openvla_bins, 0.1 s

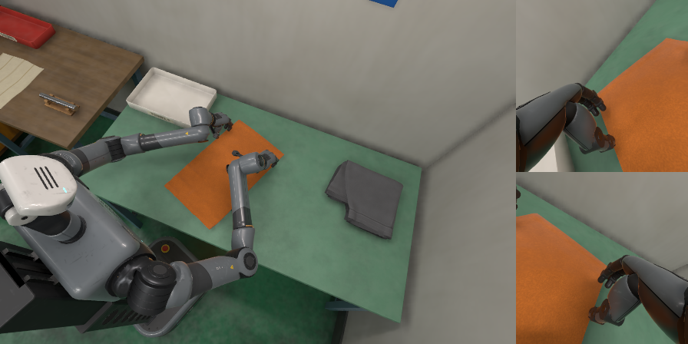R 20 -28 1239, -8 43 90, 67 -65 37, 50, tips 17 14 124, 27 80 125, 6 80 124, -16 80 121. L -166 -186 1306, -9 44 89, -66 65 -38, 50, tips 17 -14 124, 27 -80 124, 6 -80 125, -16 -80 121. Base. Camera 1162, 8 -44 -90

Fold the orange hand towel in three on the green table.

125 132 131 128 128 128 132 128 128 128 128 128 128 128 128 128 128 128 128 125 132 131 128 128 128 131 128 128 128 128 128 128 128 128 128 128 128 128 128 128 128
